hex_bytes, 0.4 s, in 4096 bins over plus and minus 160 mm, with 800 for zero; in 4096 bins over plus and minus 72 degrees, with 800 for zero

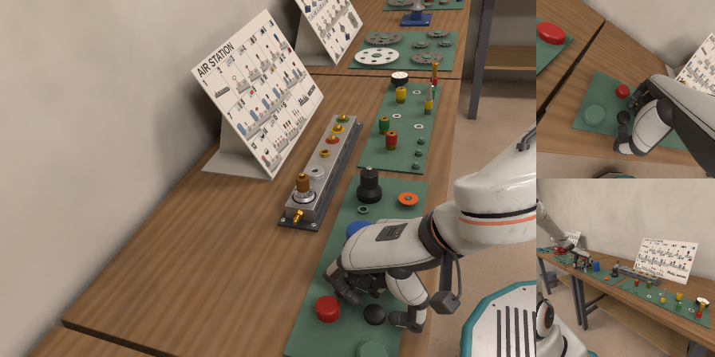R 89 595 438, 0 100 0, -80 0 59, 27, tips 23 33 155, 23 101 157, 9 62 105, -14 57 93, -31 55 85. Base. Camera 598, -8 58 81, 99 13 0

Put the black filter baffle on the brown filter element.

7FA7FE82B800800800D518048448008027D77FD800800800800800800800800800800800800
